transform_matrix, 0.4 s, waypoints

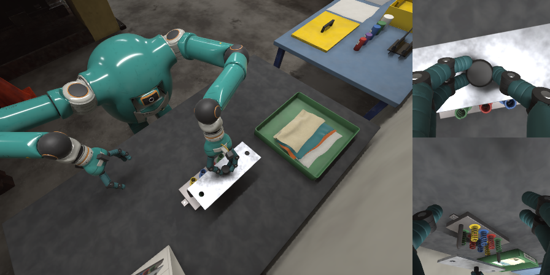R 406 -264 143, 22 31 -93, -82 57 0, 91, tips 0 -55 146, 12 54 147, -12 54 147. L 643 16 156, 42 -7 -90, -20 -98 -2, 21, tips 0 19 145, 12 -18 146, -12 -20 147. Base. Camera 810 -165 777, -42 30 -86, 64 77 -5
right matrix: -0.531 -0.820 0.215 0.406 -0.760 0.573 0.308 -0.264 -0.375 0.000 -0.927 0.143; gripper: 0.091; thumb: 0.000 -0.055 0.146; index: 0.012 0.054 0.147; middle: -0.012 0.054 0.147
left matrix: 0.884 -0.204 0.420 0.643 -0.192 -0.979 -0.070 0.016 0.425 -0.019 -0.905 0.156; gripper: 0.021; thumb: 0.000 0.019 0.145; index: 0.012 -0.018 0.146; middle: -0.012 -0.020 0.147
base: 0.000 0.000 0.000

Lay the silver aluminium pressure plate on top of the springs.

right matrix: -0.530 -0.820 0.216 0.405 -0.760 0.573 0.307 -0.264 -0.375 -0.001 -0.927 0.143; gripper: 0.092
left matrix: 0.885 -0.204 0.417 0.604 -0.192 -0.979 -0.071 -0.002 0.423 -0.018 -0.906 0.156; gripper: 0.007; thumb: 0.000 -0.010 0.130; index: 0.012 0.003 0.137; middle: -0.012 0.004 0.136
